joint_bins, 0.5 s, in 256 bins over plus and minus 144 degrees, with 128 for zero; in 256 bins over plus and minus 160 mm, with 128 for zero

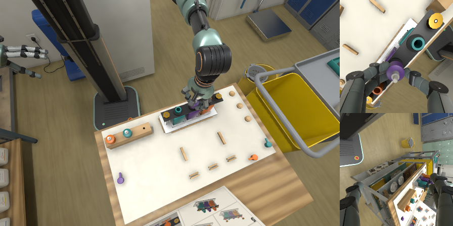R joints -42 8 136 55 -90 -83, 188 -76 196, -3 76 -65, 1 65 76, 126, tips 0 -75 146, 12 74 147, -12 74 147. L joints 1 48 93 48 -93 49, 420 489 162, 0 0 -100, -68 -73 0, 25, tips 0 21 145, 12 -21 146, -12 -21 146. Torso joints 945. Base. Camera 660 321 692, -37 11 -92, 18 98 5

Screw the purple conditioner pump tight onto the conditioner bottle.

128 128 128 128 128 128 255 128 128 128 128 128 128 128 128 128 128 128 128 128 128 76 21 128 128 128 128 128 128 128 128 128 128 128 128 128
